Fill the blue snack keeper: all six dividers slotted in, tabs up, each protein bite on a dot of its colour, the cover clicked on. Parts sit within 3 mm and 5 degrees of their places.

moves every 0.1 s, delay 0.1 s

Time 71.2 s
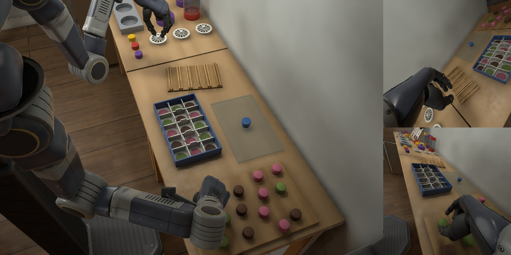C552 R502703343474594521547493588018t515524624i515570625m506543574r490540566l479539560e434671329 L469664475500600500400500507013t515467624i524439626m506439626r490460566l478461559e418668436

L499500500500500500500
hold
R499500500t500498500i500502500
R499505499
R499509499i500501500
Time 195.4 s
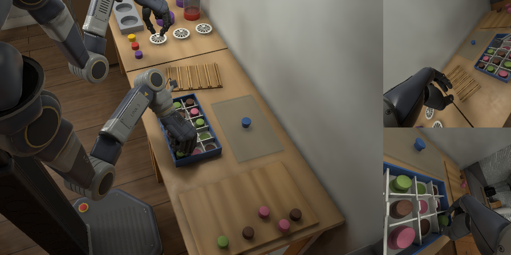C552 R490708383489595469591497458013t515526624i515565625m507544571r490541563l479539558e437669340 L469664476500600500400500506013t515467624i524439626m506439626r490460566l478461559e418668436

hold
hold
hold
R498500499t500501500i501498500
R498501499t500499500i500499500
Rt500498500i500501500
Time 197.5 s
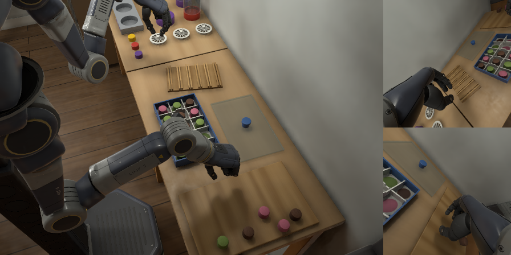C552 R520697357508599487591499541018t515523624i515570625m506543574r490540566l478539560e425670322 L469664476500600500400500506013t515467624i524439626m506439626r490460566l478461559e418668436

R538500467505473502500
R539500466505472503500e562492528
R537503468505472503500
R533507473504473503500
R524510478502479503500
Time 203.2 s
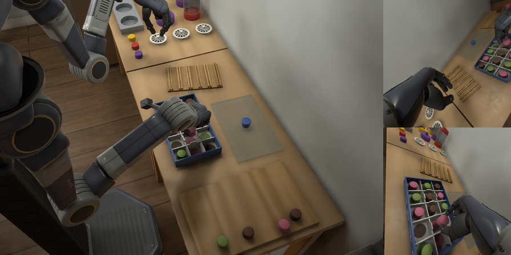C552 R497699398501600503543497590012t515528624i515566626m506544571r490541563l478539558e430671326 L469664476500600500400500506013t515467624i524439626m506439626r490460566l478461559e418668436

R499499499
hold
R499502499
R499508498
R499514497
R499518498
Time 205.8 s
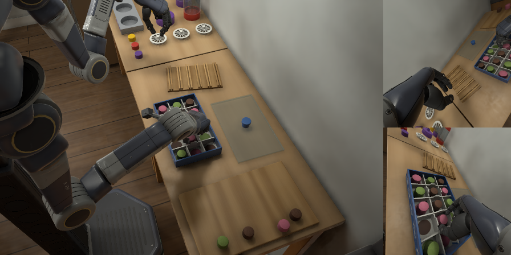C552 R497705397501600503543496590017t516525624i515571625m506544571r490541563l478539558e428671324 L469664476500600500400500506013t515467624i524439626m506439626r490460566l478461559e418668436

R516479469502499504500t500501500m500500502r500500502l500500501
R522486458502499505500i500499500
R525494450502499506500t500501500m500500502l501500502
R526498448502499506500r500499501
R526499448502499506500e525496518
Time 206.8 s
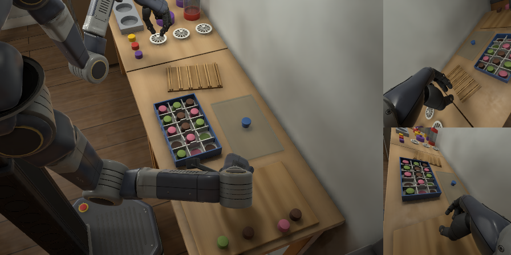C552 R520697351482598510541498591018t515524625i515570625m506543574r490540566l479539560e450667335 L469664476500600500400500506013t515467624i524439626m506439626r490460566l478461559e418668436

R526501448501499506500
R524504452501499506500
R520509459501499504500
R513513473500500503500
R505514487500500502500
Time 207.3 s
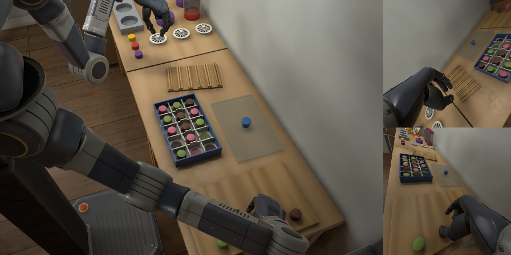C552 R533699324472595513539499592018t515524625i515570625m506543574r490540566l479539560e473657326 L469664476500600500400500506013t515467624i524439626m506439626r490460566l478461559e418668436

R501509496
hold
hold
hold
hold
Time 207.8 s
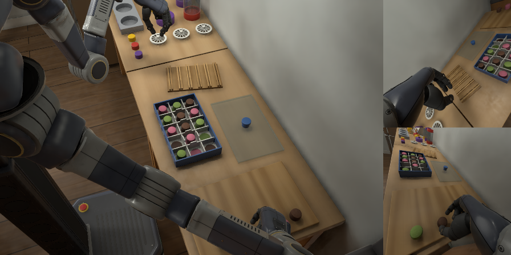C552 R535703320470595513539500592018t515524625i515570625m506543574r490540566l479539560e476655323 L469664476500600500400500506013t515467624i524439626m506439626r490460566l478461559e418668436

hold
R499499501
R499499502
hold
hold
hold
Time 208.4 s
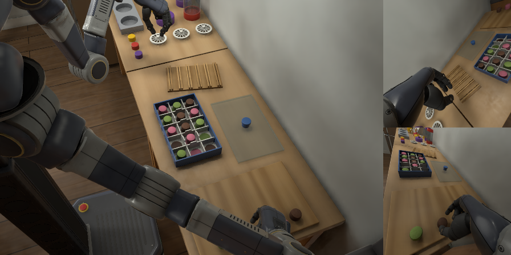C552 R535703321470595513539500592018t515524625i515570625m506543574r490540566l479539560e476655323 L469664476500600500400500506013t515467624i524439626m506439626r490460566l478461559e418668436

R499504499t500498500i500501500
R498509499
R498510500
R499507500
R500503500
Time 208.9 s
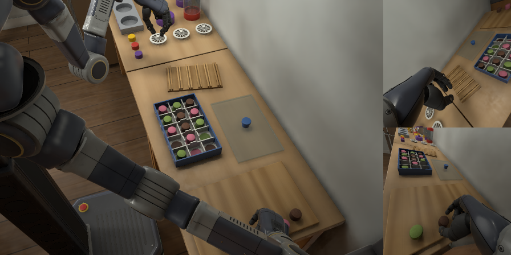C552 R535707321470594513539500592020t515522625i515571625m506543574r490540566l479539560e476655323 L469664476500600500400500506013t515467624i524439626m506439626r490460566l478461559e418668436

hold
hold
Rt500505500i500496500
Rt500506500
R498500500t500506500i500495500
Rt500505500i500495500
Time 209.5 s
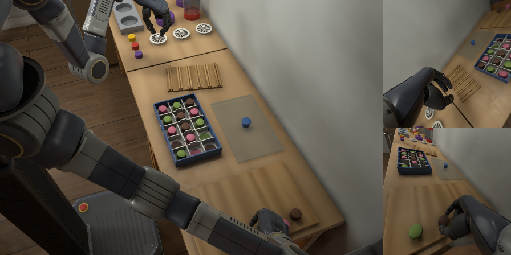C552 R535707321470595513539500592015t515526625i516568625m506543574r490540566l479539560e476655322 L469664476500600500400500506013t515467624i524439626m506439626r490460566l478461559e418668436

Rt500505500i500495500
Rt500503499i500498499
Rt500502499m500500499r500500499l500500498
Ri500498499m500500498r500500498
R499498500m500500497
R499489500
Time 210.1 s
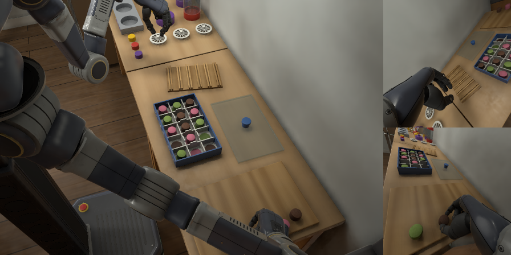C552 R535707321470595513539500592013t515528624i515567625m506543573r490540564l479539558e476655322 L469664476500600500400500506013t515467624i524439626m506439626r490460566l478461559e418668436

R499480500
R497474502
R494473508
R485478522
R475484535
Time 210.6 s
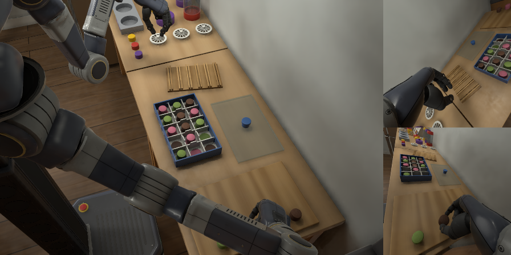C552 R533696323471595513539500592013t515528624i515567625m506543571r490540564l479539558e475656325 L469664476500600500400500506013t515467624i524439626m506439626r490460566l478461559e418668436

R468491544
R466496547r500501499l500501499e464517523
R466499548
R467500548
R467500547
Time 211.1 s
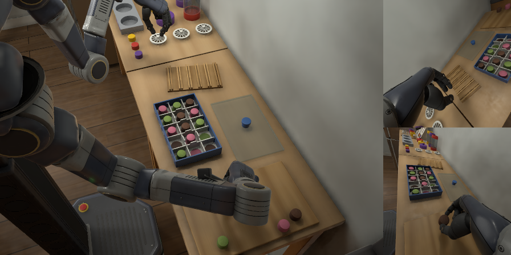C552 R516692349471595512539500592013t515528624i515567625m506543571r491541563l479540557e457665336 L469664476500600500400500506013t515467624i524439626m506439626r490460566l478461559e418668436

R467500546
R467500547
R467500547
R467499547
R468500546
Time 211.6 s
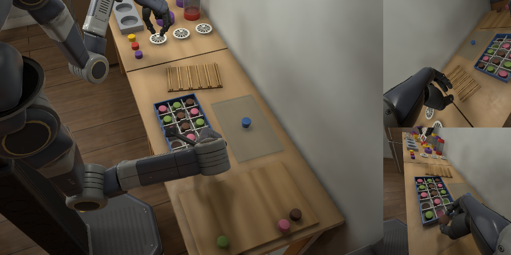C552 R498693375470595512539500592013t515528624i515567625m506543571r491541563l479540557e437670333 L469664476500600500400500506013t515467624i524439626m506439626r490460566l478461559e418668436

R470503543
R474507537
R483513522
R493516508
R498510501
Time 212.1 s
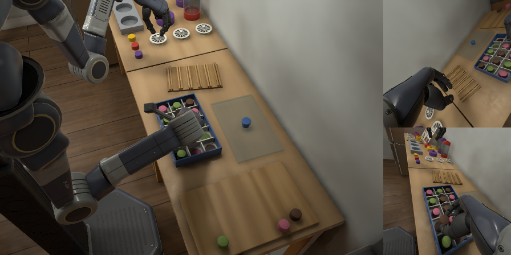C552 R486697394470595512539500592013t515528624i515567625m506543571r491541563l479540557e429671327 L469664476500600500400500506013t515467624i524439626m506439626r490460566l478461559e418668436

hold
hold
R500500499
R500501499
R500506498
R499513497
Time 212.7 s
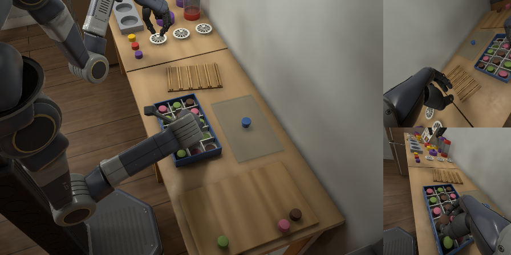C552 R486699394470595513539500592013t515528624i515567625m506543571r491541563l479540557e428671326 L469664476500600500400500506013t515467624i524439626m506439626r490460566l478461559e418668436

R499518497
R499519499
R499513500
R499507499
R499503499
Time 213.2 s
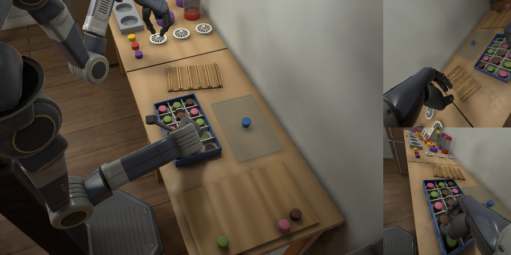C552 R486707393470595513539500592012t515528624i515567625m506543571r491541563l479540557e427671325 L469664476500600500400500506013t515467624i524439626m506439626r490460566l478461559e418668436

hold
hold
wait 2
R500500498
hold
hold
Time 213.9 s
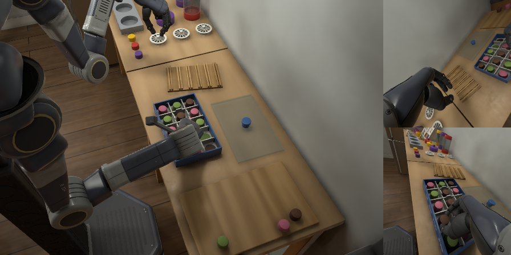C552 R486708393470595513539500592012t516529624i515567625m506543571r491541563l479540557e427671324 L469664476500600500400500506013t515467624i524439626m506439626r490460566l478461559e418668436

Rt497501500
hold
hold
R499500498t499500500i500499500
R499501498t501500500i500499500
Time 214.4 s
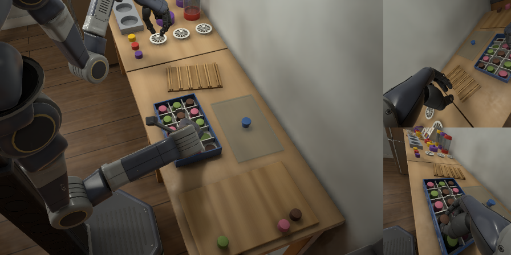C552 R486708393470595513539500592012t516529624i515568625m506543571r491541563l479540557e427671324 L469664476500600500400500506013t515467624i524439626m506439626r490460566l478461559e418668436

Rt500498500i500501500
R499500498t500496500i500502500
R499498498
R499495498
R499487498
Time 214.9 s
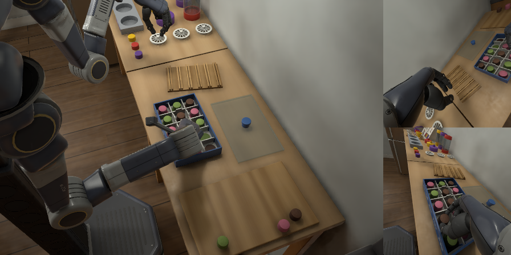C552 R486708393470595513539500592013t517529624i515571626m506543571r491541563l479540557e427671324 L469664476500600500400500506013t515467624i524439626m506439626r490460566l478461559e418668436

R500480496499500498500t498495501i500499500
R505476485498500495500
R510477471498500492500t499498500m500500502r500500502l500500501
R514485458497500490500
R517492450497500489500m500500502l500500502
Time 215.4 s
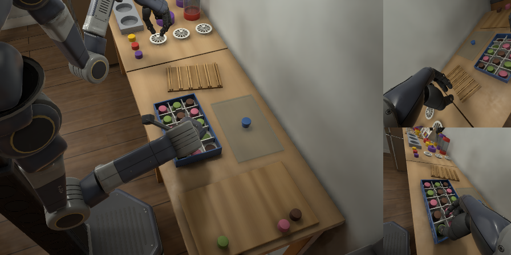C552 R489697384479597510539499592018t516524625i515570626m506543572r491541564l479540557e426671324 L469664476500600500400500506013t515467624i524439626m506439626r490460566l478461559e418668436

R519497447497500489500m500500502r500499502
R519499447496500489500
R519500447496500488500l500499501
R519500447496500488500
R519500447496500488500
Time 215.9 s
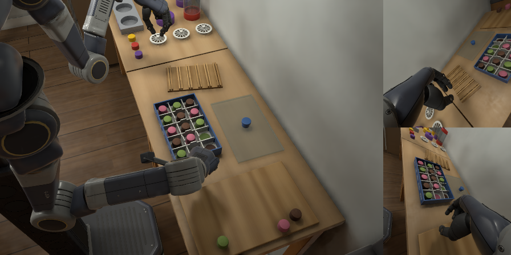C552 R501696354501600504539496592018t515524624i515570626m506543574r491540566l478539559e421670322 L469664476500600500400500506013t515467624i524439626m506439626r490460566l478461559e418668436

R519500447496500488500
R519501447496500488500
R519501448496500489500
R517505452496500490500
R515510459497501490500
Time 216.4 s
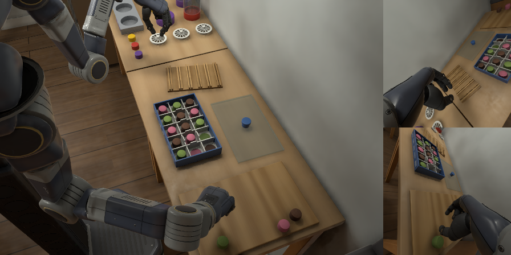C552 R512697325523597497538494592018t515524624i515570626m506543574r491540566l478539560e426671327 L469664476500600500400500506013t515467624i524439626m506439626r490460566l478461559e418668436

R509514473497501492500
R503514486498500495500
R500509494
R500502499499500499500
hold
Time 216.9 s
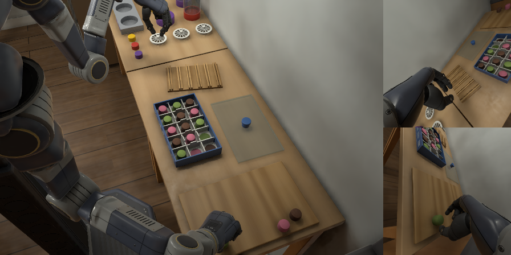C552 R516703315532594494538493592018t515524624i515570626m506543574r491540566l478539560e430671329 L469664476500600500400500506013t515467624i524439626m506439626r490460566l478461559e418668436

hold
R499500500
hold
hold
R499500501
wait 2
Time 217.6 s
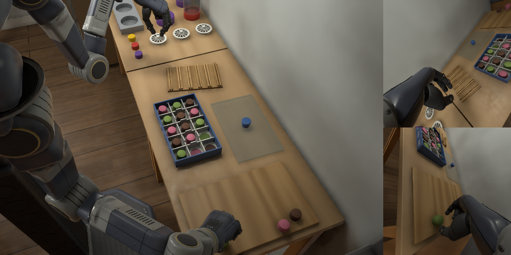C552 R516703315533594493538493592018t515524624i515570626m506543574r491540566l478539560e429671329 L469664476500600500400500506013t515467624i524439626m506439626r490460566l478461559e418668436

hold
R499504499t500498500i500502500
R499508499
R499509500
R499508500
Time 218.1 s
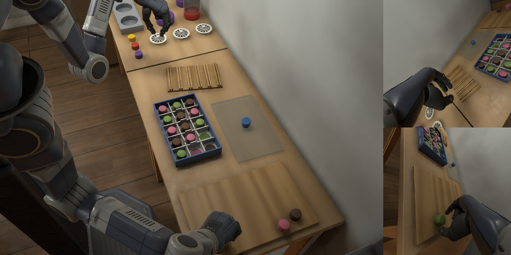C552 R516705315533594493538493592020t515522624i515572626m506543574r491540566l478539560e428671329 L469664476500600500400500506013t515467624i524439626m506439626r490460566l478461559e418668436

hold
hold
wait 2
Rt500505500i500495500
Rt500506500i500494500
Ri500494500
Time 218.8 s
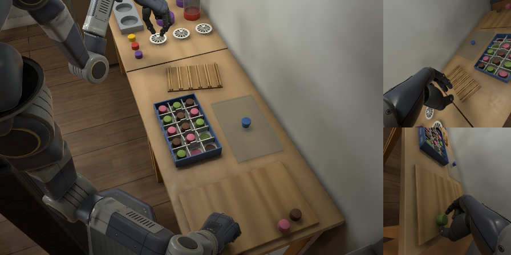C552 R516707315533594493538493592019t515523624i515571626m506543574r491540566l478539560e428671328 L469664476500600500400500506013t515467624i524439626m506439626r490460566l478461559e418668436

Rt500505500i500494500
R499500500t500501499i500497499
Rt500502499i500496499m500500499r499501499l501500499
Rm500500498r499501498l501500498
hold
R499498500i500498499m500500498r500500498
R499490500
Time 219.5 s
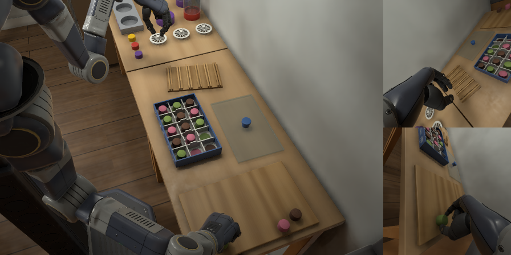C552 R516707315533594493538493592013t515526624i515566626m506543573r490541565l479539558e428671328 L469664476500600500400500506013t515467624i524439626m506439626r490460566l478461559e418668436

R499480500
R499475503
R498473509
R497477526
R495484543
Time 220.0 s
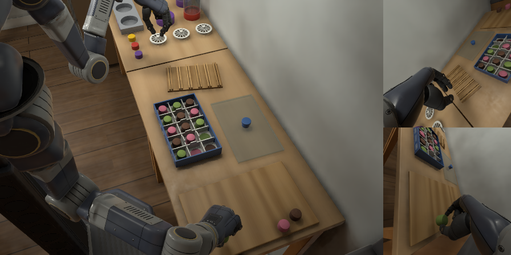C552 R516697317533594493538493592013t515526624i515566625m506543571r490540564l479539558e429671329 L469664476500600500400500506013t515467624i524439626m506439626r490460566l478461559e418668436

R493492552
R493497556
R493499557e486497480
R493499557
R493499557
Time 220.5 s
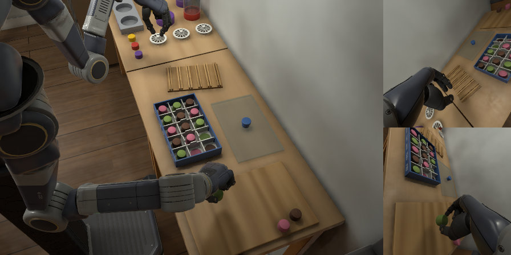C552 R513693345532594493538494592013t515526624i515566625m506543571r490540564l479539558e418670320 L469664476500600500400500506013t515467624i524439626m506439626r490460566l478461559e418668436

R493499556
R493499557
R493499557
R493500557
R493500556
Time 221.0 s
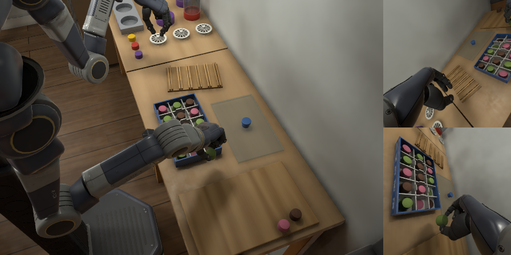C552 R510693377532594493538494592013t515526624i515566625m506543571r490540564l479539558e423670320 L469664476500600500400500506013t515467624i524439626m506439626r490460566l478461559e418668436

R493503551
R494507544
R496512527
R498514510
R498510501
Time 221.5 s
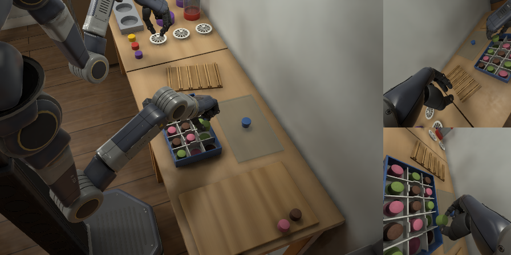C552 R508696402532594493538494592013t515526624i515566625m506543571r490540564l479539558e431671329 L469664476500600500400500506013t515467624i524439626m506439626r490460566l478461559e418668436

hold
hold
hold
hold
hold
R500499498
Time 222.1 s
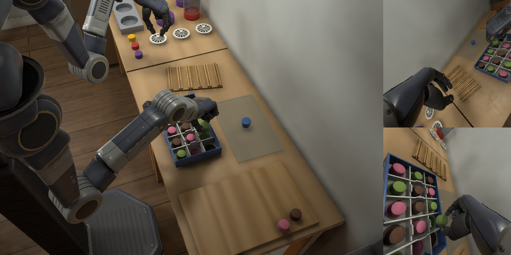C552 R508699403533594493538493592013t515526624i515566625m506543571r490540564l479539558e431671328 L469664476500600500400500506013t515467624i524439626m506439626r490460566l478461559e418668436

hold
R500499498
hold
hold
hold
R499506499
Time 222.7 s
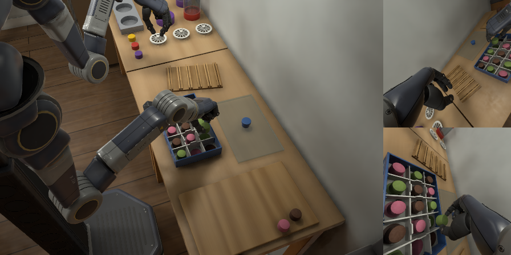C552 R508699402532594493538493592013t515526624i515566625m506543571r490540564l479539558e431671328 L469664476500600500400500506013t515467624i524439626m506439626r490460566l478461559e418668436

R499513498
R499518498
R499519499
R499513499
R499507499
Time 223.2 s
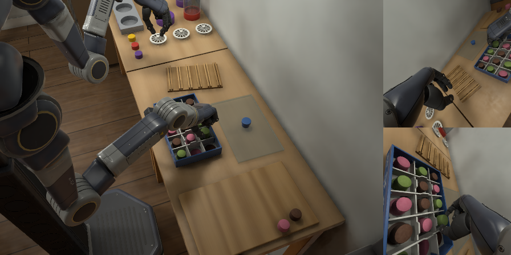C552 R508706402532594493538494592013t515526624i515566625m506543571r490540564l479539558e430671326 L469664476500600500400500506013t515467624i524439626m506439626r490460566l478461559e418668436

hold
hold
hold
R500501498t499501500i500498500
R500502498t500499500i500499500
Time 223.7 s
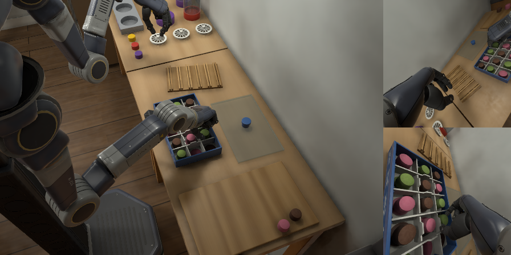C552 R508708402533594493538493592012t515527624i515566625m506543571r490540564l479539558e429671326 L469664476500600500400500506013t515467624i524439626m506439626r490460566l478461559e418668436

Rt500498500i500501500
Rt500497500i500502500
R500498498
R500495498
R500486498t499496501
